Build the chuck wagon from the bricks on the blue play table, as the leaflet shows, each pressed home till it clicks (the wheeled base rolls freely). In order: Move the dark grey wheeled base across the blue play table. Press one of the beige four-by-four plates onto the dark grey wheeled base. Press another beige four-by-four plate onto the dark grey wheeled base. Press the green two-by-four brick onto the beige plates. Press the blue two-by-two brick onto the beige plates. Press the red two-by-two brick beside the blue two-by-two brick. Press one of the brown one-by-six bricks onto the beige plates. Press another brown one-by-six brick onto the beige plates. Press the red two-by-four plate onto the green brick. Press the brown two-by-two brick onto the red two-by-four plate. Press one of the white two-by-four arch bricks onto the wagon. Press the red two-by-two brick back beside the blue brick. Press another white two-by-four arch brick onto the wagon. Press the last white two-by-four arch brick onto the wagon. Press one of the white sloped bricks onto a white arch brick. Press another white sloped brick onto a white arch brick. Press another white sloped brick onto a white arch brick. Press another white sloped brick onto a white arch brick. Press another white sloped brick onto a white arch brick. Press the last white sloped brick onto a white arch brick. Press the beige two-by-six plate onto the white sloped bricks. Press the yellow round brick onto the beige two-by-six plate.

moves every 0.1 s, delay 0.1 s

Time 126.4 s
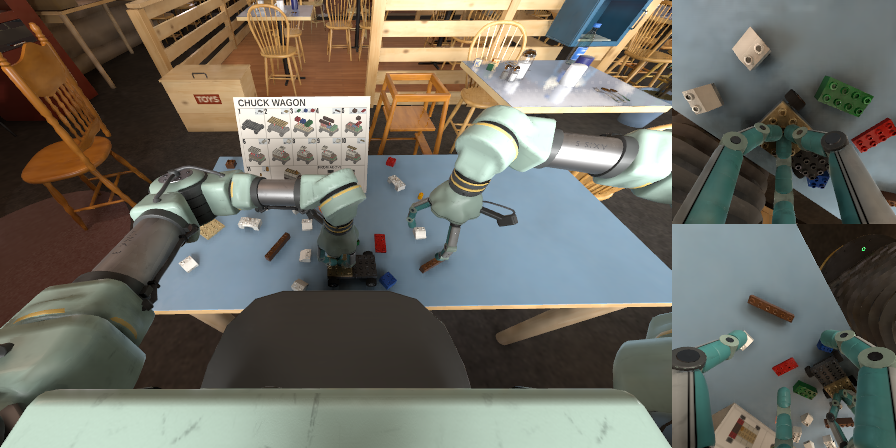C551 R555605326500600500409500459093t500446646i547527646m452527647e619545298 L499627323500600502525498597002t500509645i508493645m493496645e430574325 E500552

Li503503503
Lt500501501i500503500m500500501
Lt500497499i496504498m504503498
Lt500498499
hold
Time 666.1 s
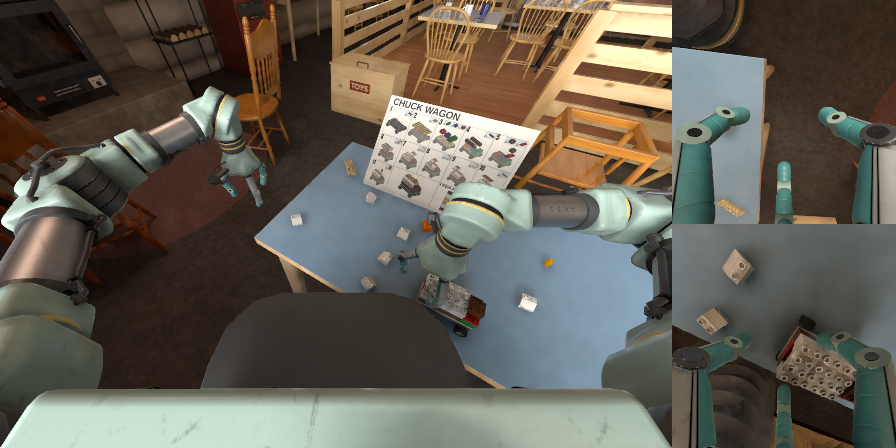C552 R552623306500600500587500450084t500450647i543525646m457525646e622562298 L437618373499600500400499491087t500552646i545474646m455474646e399562313 E500552

hold
R500493499
hold
hold
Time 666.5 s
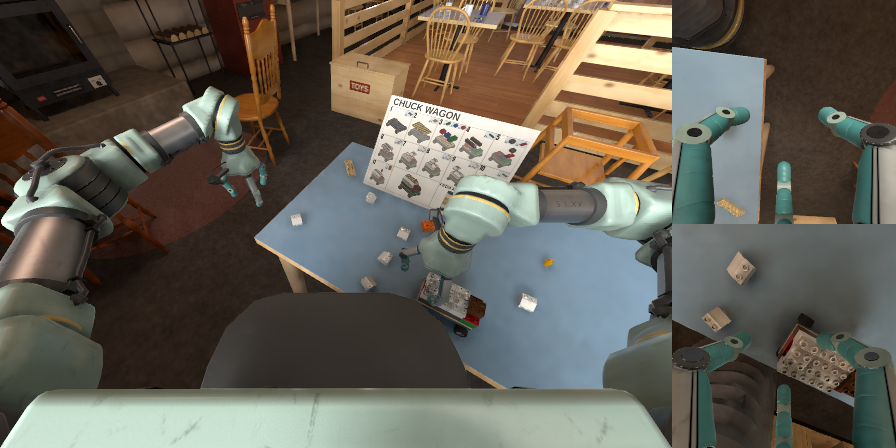C552 R552620306500600500587500450084t500450647i543525646m457525646e622560298 L437618373499600500400499491087t500552646i545474646m455474646e399563313 E500552

hold
R503499498t500504500i496498500m504498500
R506498496t500512500i490494500m510494500
R509498494t500512500i490494500m510494500
R510498492t500512500i490494500m510494500
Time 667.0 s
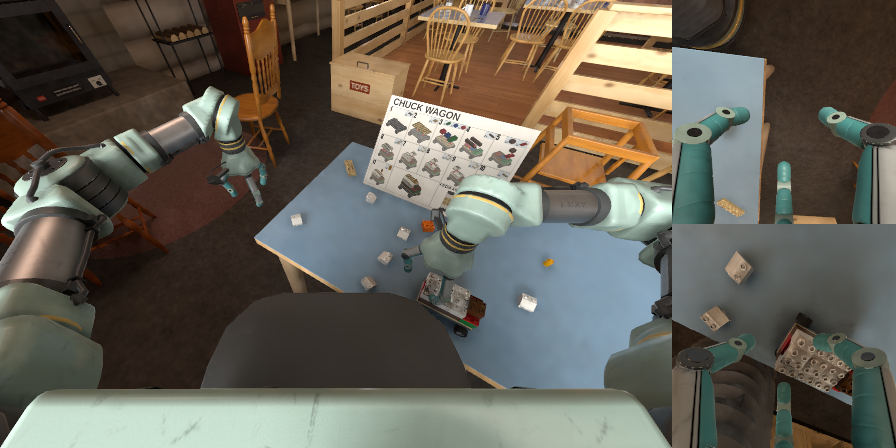C552 R553620305500600500587500450069t500458647i537521647m463522647e622560297 L437618373499600500400499491087t500552646i545474646m455474646e399562313 E500552

R511499492t500513500i490494500m510494500
R510500492t500513500i490494500m510494500
Rt500513500i490494500m510494500
Rt500513500i489494500m511494500
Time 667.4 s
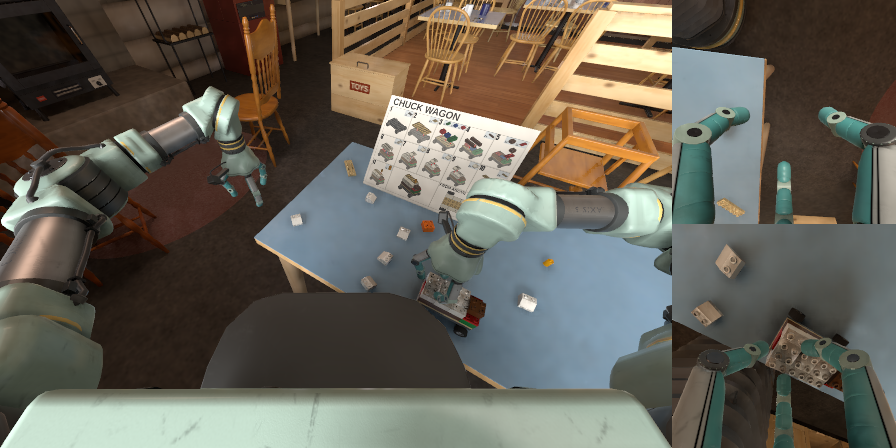C552 R557620303500600500587500450041t500474647i525514647m474515647e625559294 L437618373499600500400499491087t500552646i545474646m455474646e399563313 E500552

R501499498t500512500i489494500m511494500
Rt500506500i490494500m511494500
Rt500504500i495497500m505497500
Rt500502499i498499499m501499499
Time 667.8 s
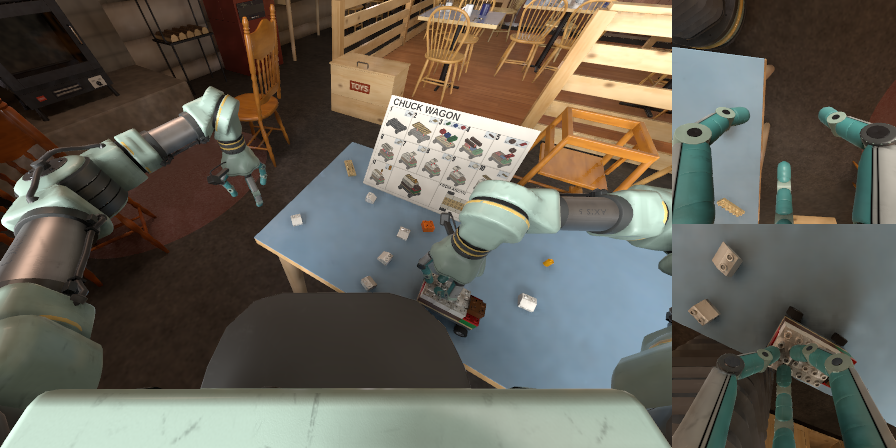C552 R557620303500600500587500450014t500486647i513508647m487508647e626560293 L437618373499600500400499491087t500552646i545474646m455474646e399563313 E500552

R500499499t500505498i495497497m505497497
R500501499t500501500i498499500m502499500
R500504499
R500507499t500498501
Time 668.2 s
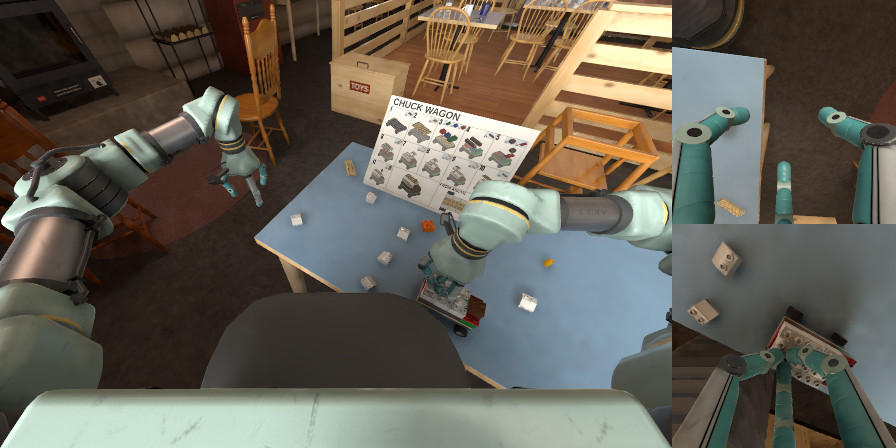C552 R557620303500600500587500450007t500489646i510506646m490506646e626560292 L437618373499600500400499491087t500552646i545474646m455474646e399563313 E500552

R500508499
R500509499
R500510499
hold
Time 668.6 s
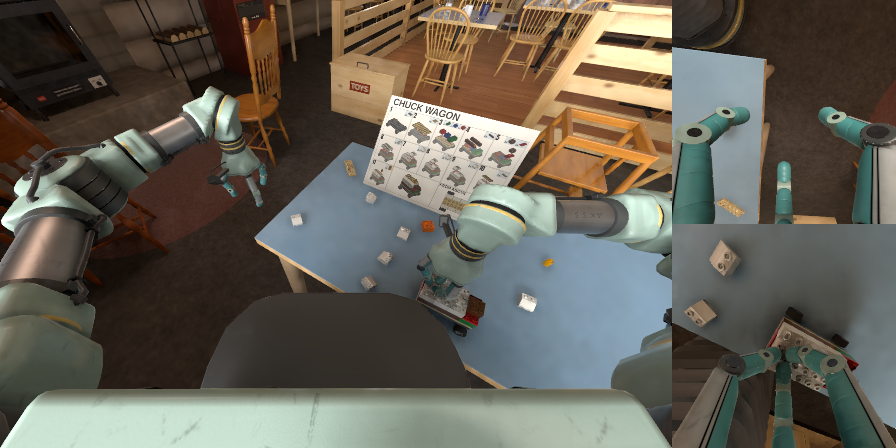C552 R557622303500600500587500450008t500487647i510505646m490505646e626561293 L437618373499600501400499491087t500552646i545474646m455474646e399563313 E500552

R500508499t500501499i501502501
R501508499i502503502m499502502
R501509499m498503503
Ri503504503
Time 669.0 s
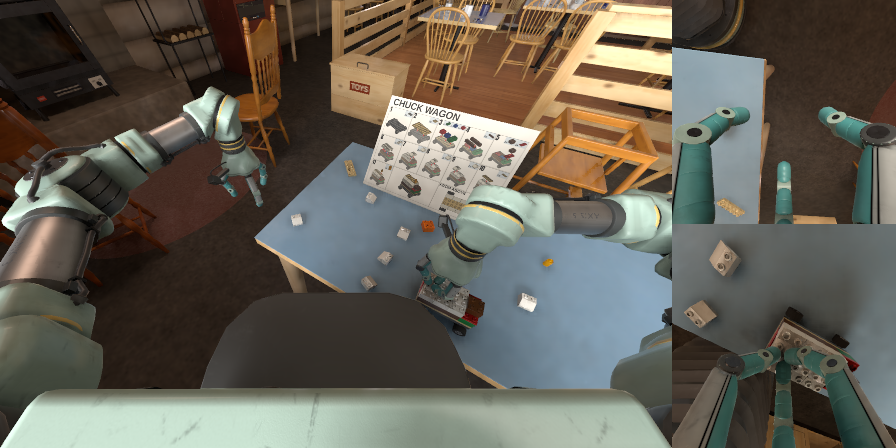C552 R560623302500600500587500450005t500487647i508504644m492504644e630562291 L440619372499600500400499491087t500552646i545474646m455474646e403563312 E500552

R501509499t500503499i500501501m500501501
Rt500506497i496499498m503499498
Rt500507497i495498498m504498498
R501508498
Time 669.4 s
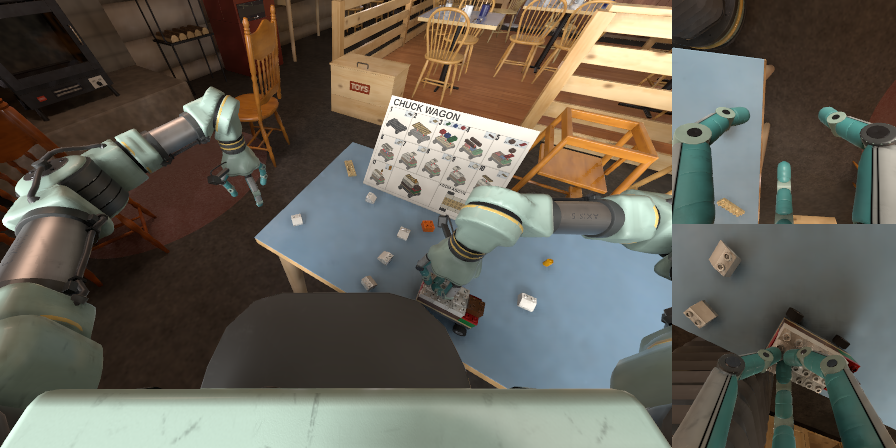C552 R561624302500600500587500450000t500490645i506503643m494503643e630562292 L440619372499600500400499491087t500552646i545474646m455474646e403563312 E500552

Rt500505498i496498499m504498499
Ri495497498m505497498
hold
R500499499500500500500t500507496i493496496m507496496
Rt500514491i484491489m516491489
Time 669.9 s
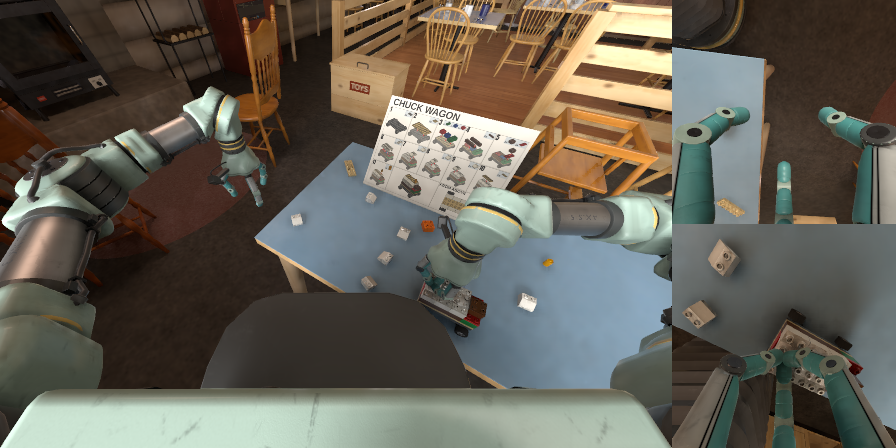C552 R560624302500600501587500450000t500491645i506503643m494503643e630562291 L440619372499600500400499491087t500552646i545474646m455474646e403563312 E500552

R500497499t500521487i477487482m523487482
R500494499
R500489499t500520487
R500486499m522487481
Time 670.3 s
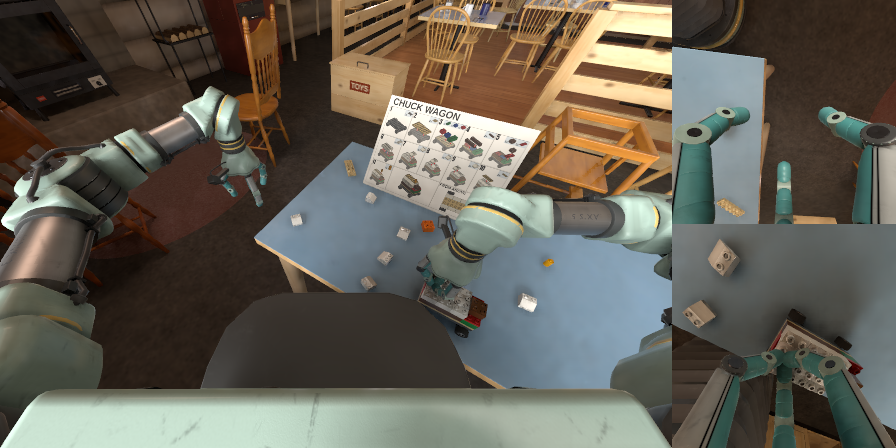C552 R557623303500600500587500450000t500492645i505504643m495503643e626561292 L437618373499600500400499491087t500552646i545474646m455474646e399562313 E500552

R500484499i478486481
R500484499
R500485499
R500489499t500519487i477487481m523487481
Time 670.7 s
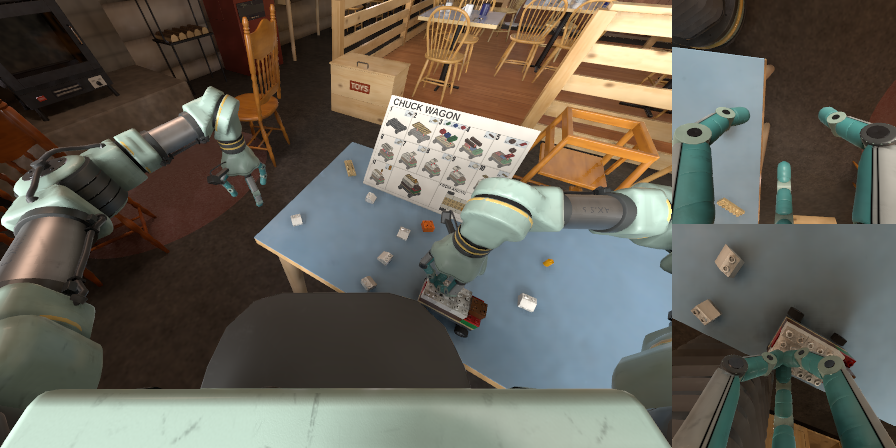C552 R557618303500600501587500450000t500493644i505502643m495502643e626559293 L437618373499600500400499491087t500552646i545474646m455474646e399562313 E500552

hold
R500501499t500500502i502502504m498502504
hold
Rt500501502i500501503m500501503
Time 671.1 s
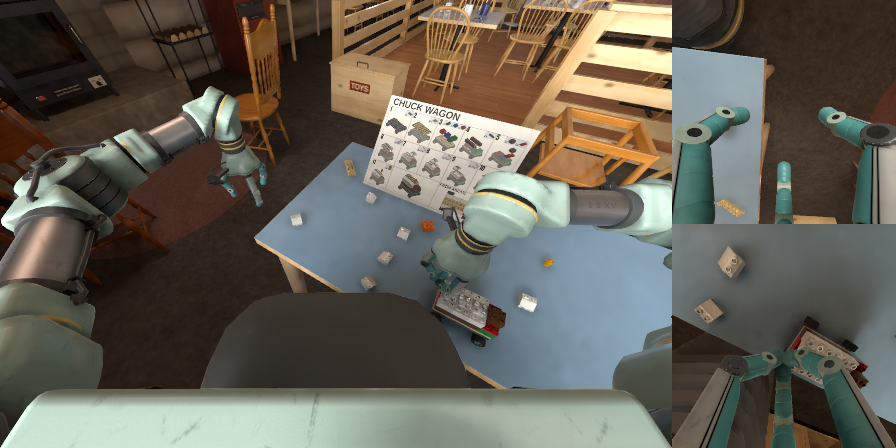C552 R557617303500600501587500450000t500491646i506503645m493503645e626557293 L437618373499600500400499491087t500552646i545474646m455474646e399562313 E500552

Rt500505500i497498501m503498501
Rt500505498i495497497m505497497
Rt500515492i482489488m518489488
Rt500524484i472484476m528484476
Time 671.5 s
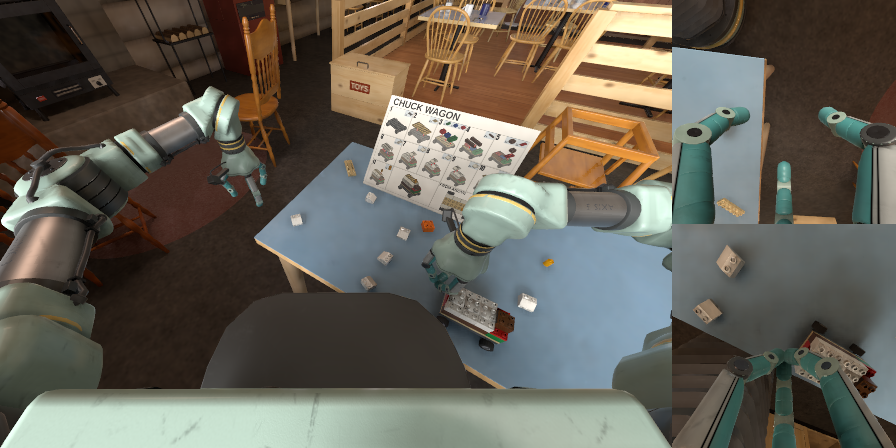C552 R557617303500600500587500450000t500493647i506504647m494504647e626558293 L437618373499600500400499491087t500552646i545474646m455474646e399563313 E500552

Rt500526482i469482473m531482473
R500498500
R500493500
R500486500i471483474
R509482499500503500500
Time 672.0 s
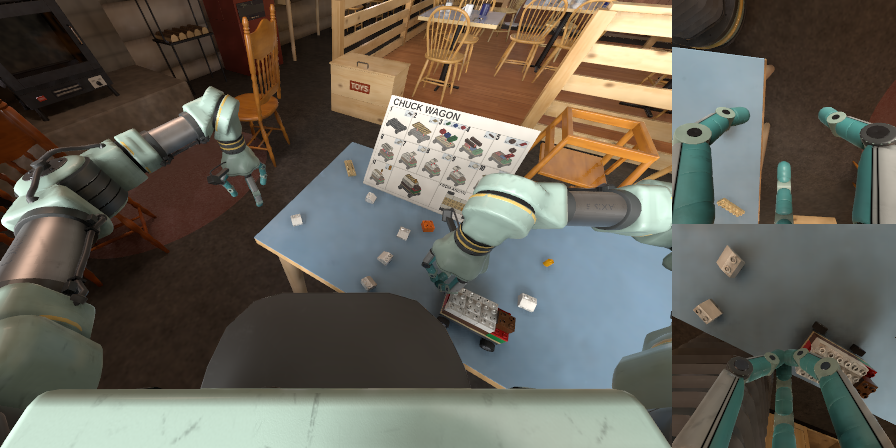C552 R557617303500600500587500450000t500494646i505503646m495503646e626558293 L437618373499600500400499491087t500552646i545474646m455474646e399563313 E500552

R521481497500508500500
R536484497500514500500
R547489497500518500500
R554492498500520500500
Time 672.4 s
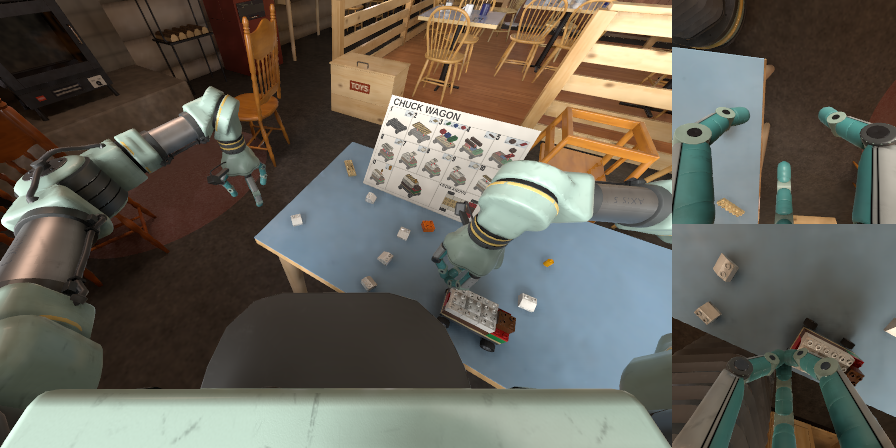C552 R562612303500600500583500445000t500494646i505503646m495503646e631555287 L437618373499600500400499491087t500552646i545474646m455474646e399562313 E500552

R557494498500521500500
R558494498500522500500e524501440
R558495498500522499500
R558496498500522499500
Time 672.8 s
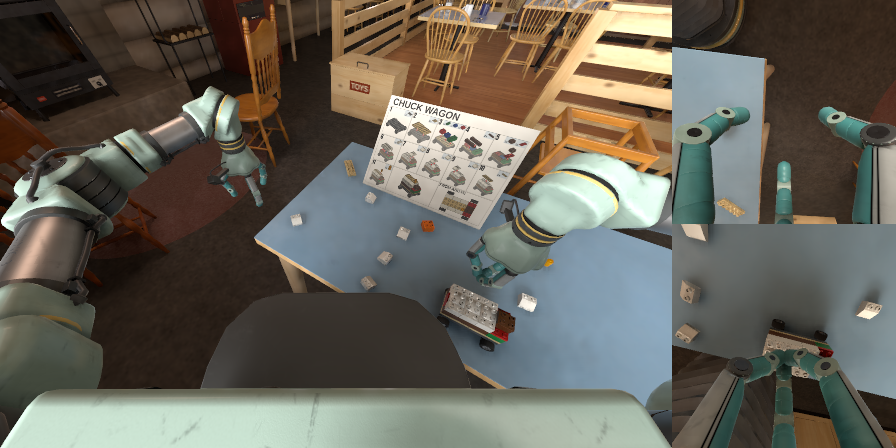C552 R579610303500600500569501428000t500494646i505503646m495503646e640553268 L437618373499600500400499491087t500552646i545474646m455474646e399563313 E500552

R558497496500522499500
R558499494500522499500
R557502492500522499500
R556503491500521499500
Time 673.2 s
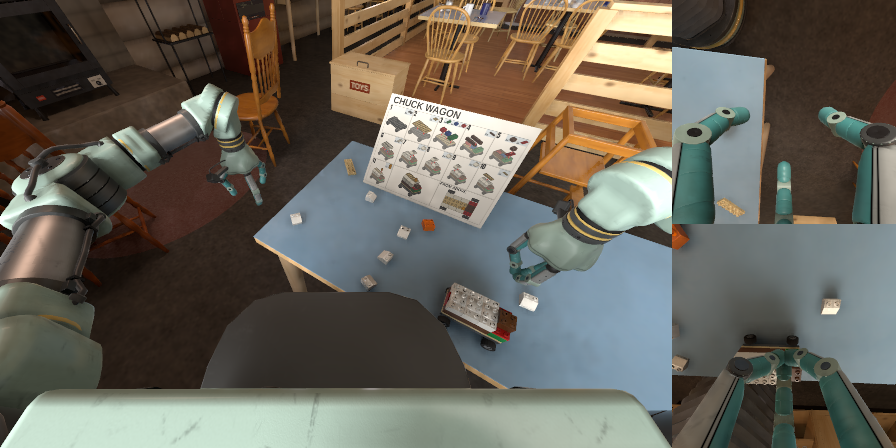C552 R599607300500600500550500413000t500494646i505503646m495503646e646552248 L438616371499600500400499491087t500552646i545474646m455474646e400561311 E500552

R555505489500521500500e502502459
R556506488500521500500
R556506487500522499500
R554505488500521499500
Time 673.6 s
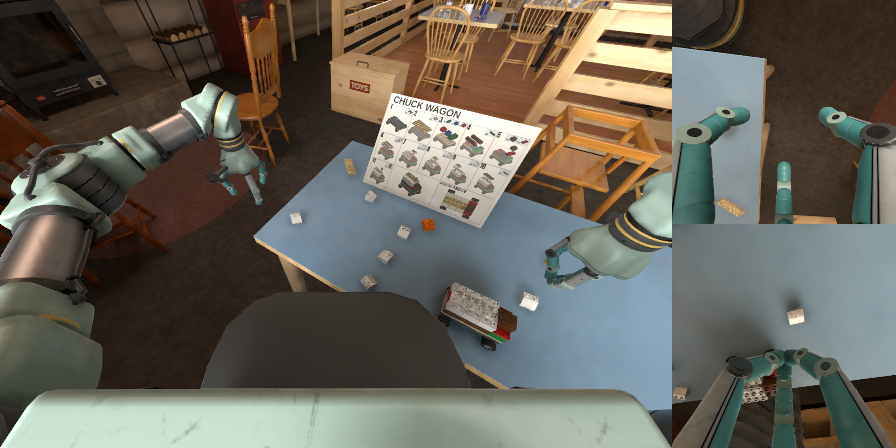C552 R616609298500600500528500404000t500494646i505503646m495503646e647551234 L438616371499600500400499491087t500552646i545474646m455474646e400561311 E500552

R550505489501519499500e499501477
R542504491500514499500
R533502492
R522500495
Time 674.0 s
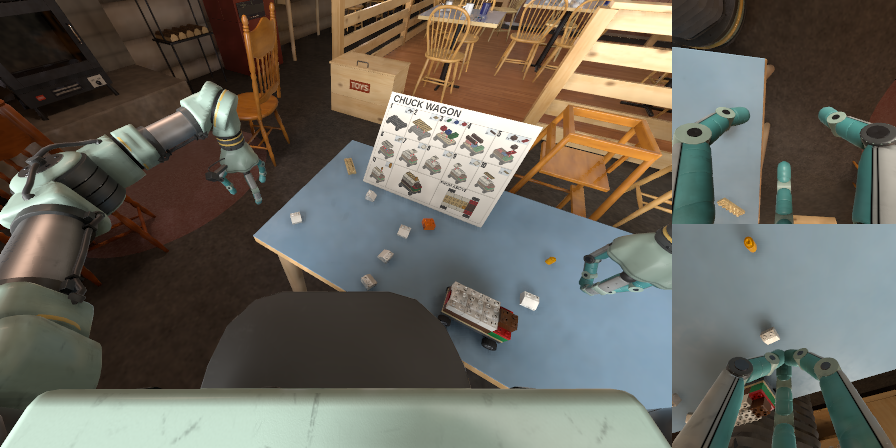C552 R632610295500600500508500400000t500494646i505503646m495503646e647551226 L438615371499600500400499491087t500552646i545474646m455474646e400560311 E500552

hold
R504499498
hold
hold
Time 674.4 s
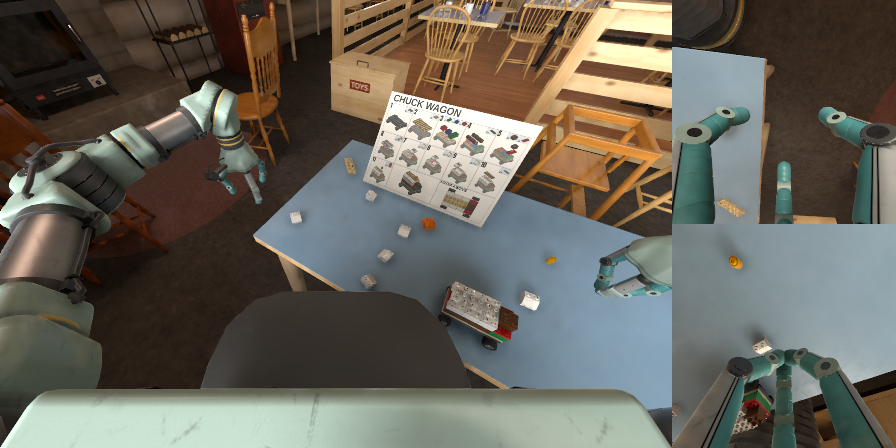C552 R638610294501600500505500400000t500494646i505503646m495503646e646550224 L438615371499600500400499491087t500552646i545474646m455474646e400560311 E500552

hold
hold
hold
hold
R498498499
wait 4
R498498501 B500500499
R497498502501499500500 B500500497
R496499504 B500499495
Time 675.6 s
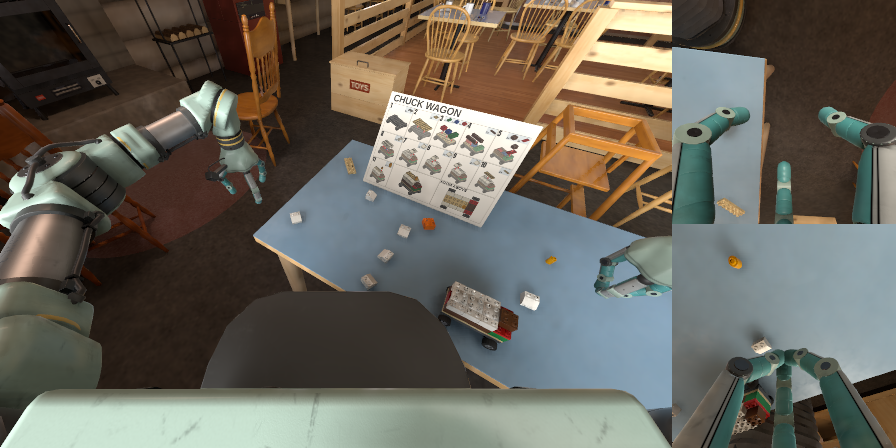C552 R638610293501600500505500400000t500494646i505503646m495503646e646550224 L438615371499600500400499491087t500552646i545474646m455474646e400560311 E500552

R495499506500498500500 B500499494
R493499508500498500500 B500499492
R491498511500497500500 B500499490
R489498513500497500500 B501498488
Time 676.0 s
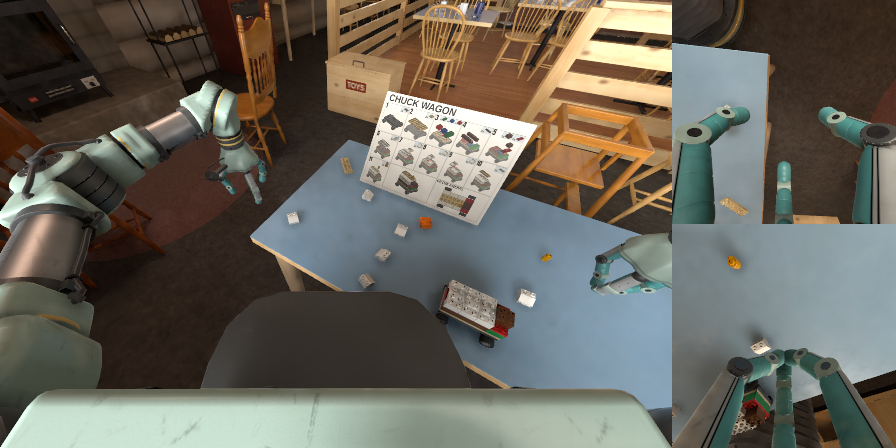C552 R637610295501600500506500400000t500494646i505503646m495503646e647550225 L438615371499600500400499492087t500552646i545474646m455474646e400560312 E500552

R488498514500497500500 B501498487
R488499516500496500500 B500498486
R486498518500496500500 B500498484
R484498519501496500500 B500498483
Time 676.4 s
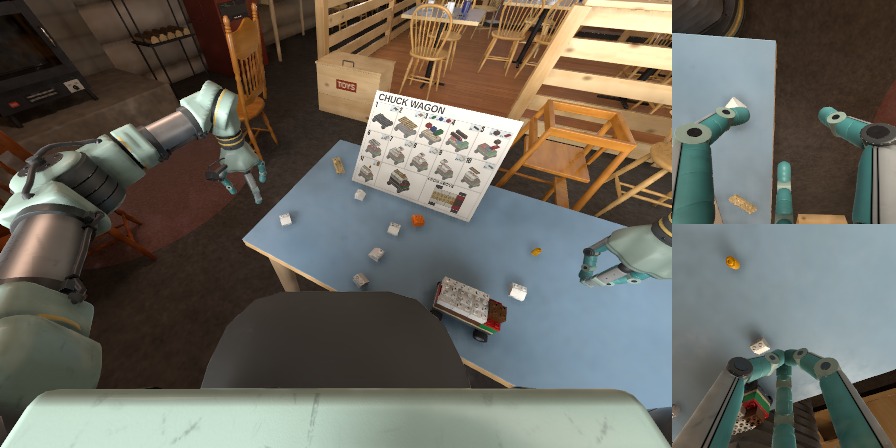C552 R632609300501600500509500400000t500494646i505503646m495503646e645550230 L436614372499600500400499492087t500552646i545474646m455474646e398559312 E500552

R482498520501495500500 B500497481
R480499522500495500500 B500497480
R480499522500494500500 B501497479
R478499523500494500500e497499533 B501497479
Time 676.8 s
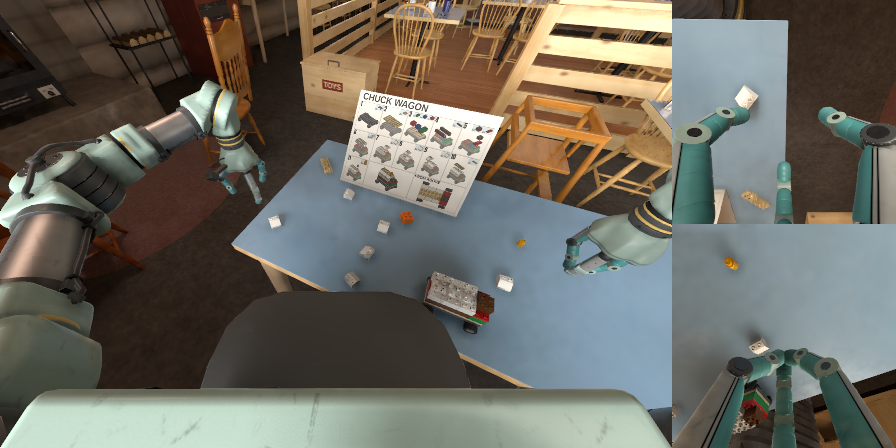C552 R631609306501600500514500401000t500494646i505503646m495503646e649550238 L441613372499600500400499492087t500552646i545474646m455474646e403559313 E500552

R477498524500494500500 B501497478
R475498525500494500500 B500497477
R474499524500494500500 B500497476
R473499524500494500500 B500496475
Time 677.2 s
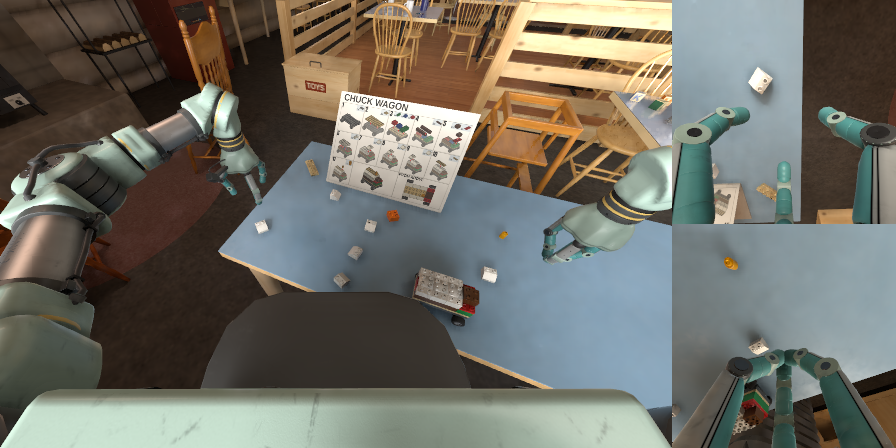C552 R617607316500600500519500402000t500494646i505503646m495503646e640548249 L434612376499600500400499493087t500552646i545474646m455474646e395556317 E500552

R473498525501493500500e492500536 B501496475
R472498525501493500500 B501497475
R472498525501493500500 B501497475
R470498524500493500500 B500496475
